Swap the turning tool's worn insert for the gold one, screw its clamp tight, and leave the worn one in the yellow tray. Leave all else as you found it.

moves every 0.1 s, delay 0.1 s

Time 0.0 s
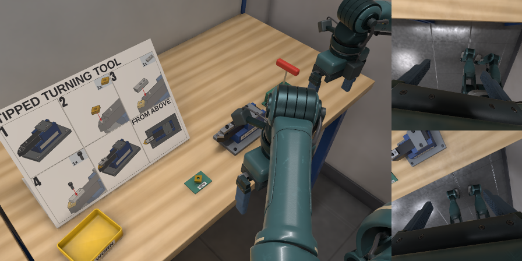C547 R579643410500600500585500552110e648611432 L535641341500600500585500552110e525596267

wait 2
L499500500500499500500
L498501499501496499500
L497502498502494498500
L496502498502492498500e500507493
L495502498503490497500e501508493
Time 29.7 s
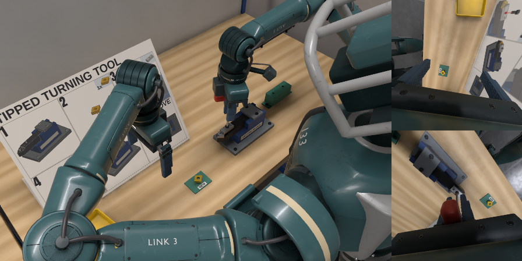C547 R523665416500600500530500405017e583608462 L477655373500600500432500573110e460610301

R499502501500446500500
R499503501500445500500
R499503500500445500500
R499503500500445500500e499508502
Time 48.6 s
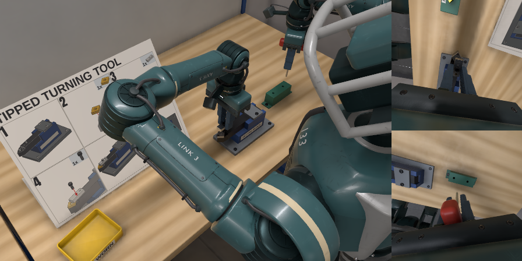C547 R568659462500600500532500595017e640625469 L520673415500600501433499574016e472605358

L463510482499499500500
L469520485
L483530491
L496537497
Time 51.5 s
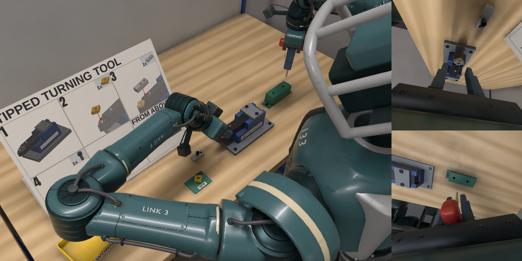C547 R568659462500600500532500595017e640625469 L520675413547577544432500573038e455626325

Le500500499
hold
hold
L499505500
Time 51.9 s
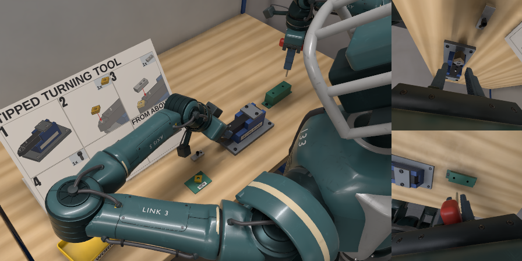C547 R568659462500600500532500595017e640625469 L520675413547576544432500573038e455626325

L498511500499500500462
L499509500
hold
hold
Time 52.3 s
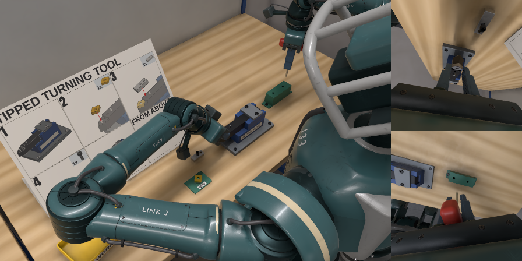C547 R568659462500600500532500595017e640625469 L520678413547577544432500573023e455628325

L500500500
hold
L500499500
L500492500
L500486500
L500490500
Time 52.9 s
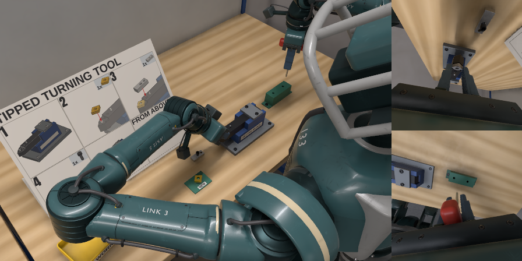C547 R568659462500600500532500595017e640625469 L520677413547577544432500573022e455627325

hold
hold
L489498490
L476496479501499500500
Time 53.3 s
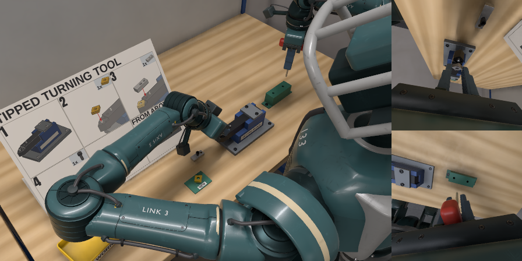C547 R568659462500600500532500595017e640625469 L519674413547577544432500573022e455626322

L464494469501498500500
L456494462500497500500
L452497458499497500500
L450501456499498500500e515505440
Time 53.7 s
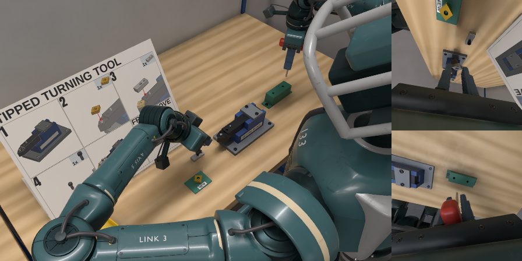C547 R568659462500600500532500595017e640625469 L502672398545576546429499570022e457630297

L450503455499498500500
L450503455500497500500
R500500500 L449504456500497500500
L449505456499498500500
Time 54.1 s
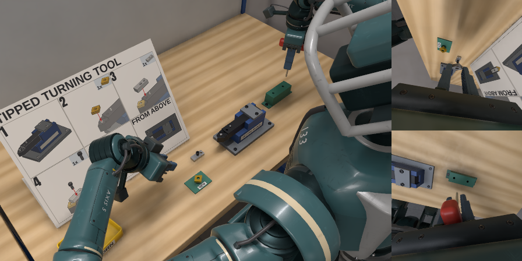C547 R568659462500600500532500595017e640624469 L483672381544576548427499568022e464631279

L450505456499498500500
L450504457499497500500
L452506459500497501500
L457509463500497501500e508503490
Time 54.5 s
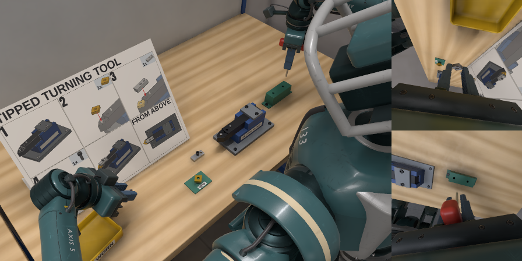C547 R568659462500600500532500595017e640624469 L462674361542576549424500565022e473631267

L465512469499497500500e505504495
L473513476499497500500e502502497
L480514481e501500499
L484514485500499500500e500500500
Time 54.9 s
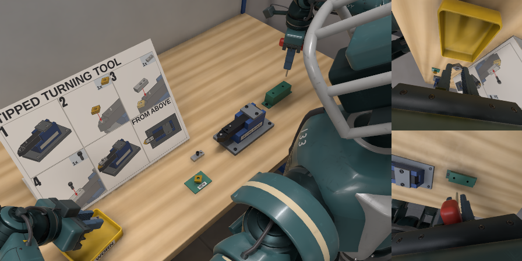C547 R568659462500600500532500595017e640625469 L446679347539576551421500561022e476632264

L491509492500499500500e500501500
L497503498
hold
hold
